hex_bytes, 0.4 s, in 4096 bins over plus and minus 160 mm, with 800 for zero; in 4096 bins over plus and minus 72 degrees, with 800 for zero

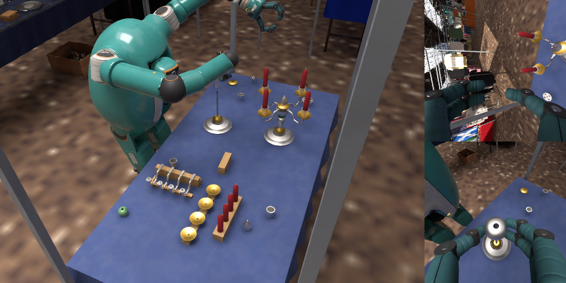R 8 850 1402, -21 73 64, 95 -2 33, 29, tips 0 -23 145, 12 24 147, -12 22 146. L 264 609 1421, 83 42 -37, -39 91 17, 30, tips 0 24 129, 12 -23 131, -12 -23 131. Base. Camera 1883, -1 66 75, 100 2 0

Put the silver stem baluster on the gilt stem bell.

7297FC8537F38117F3E25800800800800800800800800800800800800800800800C2B800800800800800800800800800800800800
